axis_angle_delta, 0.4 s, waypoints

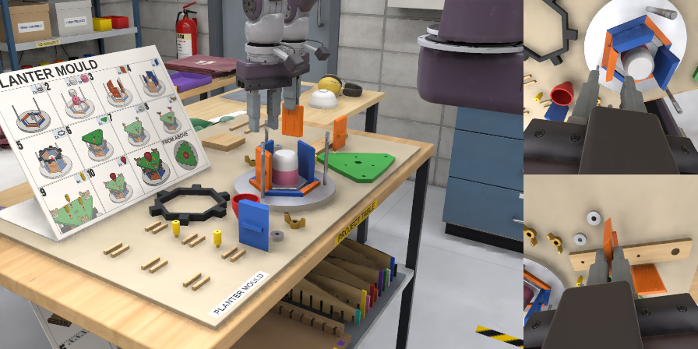R 555 -235 123, -1 1 -100, 4 -100 -1, 9. L 457 48 161, 1 0 -100, -52 -86 0, 30. Base. Camera -88 901 467, 50 -78 -38, -84 -54 0

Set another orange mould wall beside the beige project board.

right position: 0.8 -1.5 -1.1; rotation: -0.05 -0.30 -0.95 2.2; gripper: 0.0
left position: 0.0 0.0 0.0; rotation: -0.68 -0.09 0.73 0.1
base: 0.0 0.0 0.0
